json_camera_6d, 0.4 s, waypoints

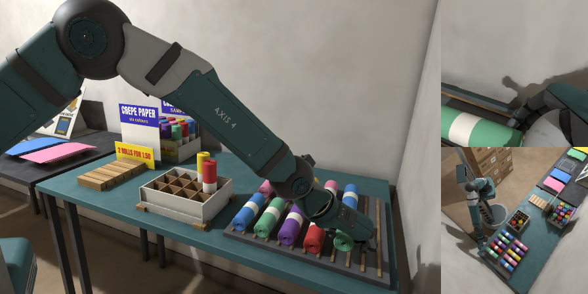R 266 194 596, 19 61 77, 88 24 -41, 33, tips 15 23 124, 21 71 125, 4 71 126. Base. Camera 432, 0 -95 -32
{"arm": {"position": [0.266, 0.194, 0.596], "rotation": [0.431, -0.754, 0.495, 0.882, 0.237, -0.407], "gripper": 0.033, "thumb": [0.015, 0.023, 0.124], "index": [0.021, 0.071, 0.125], "middle": [0.004, 0.071, 0.126]}, "base": [0.000, 0.000, 0.000]}

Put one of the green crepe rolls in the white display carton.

{"arm": {"position": [0.267, 0.182, 0.592], "rotation": [0.428, -0.757, 0.493, 0.884, 0.238, -0.402], "gripper": 0.019, "thumb": [0.016, 0.035, 0.121], "index": [0.021, 0.064, 0.124], "middle": [0.004, 0.066, 0.124]}, "base": [0.000, 0.000, 0.000]}
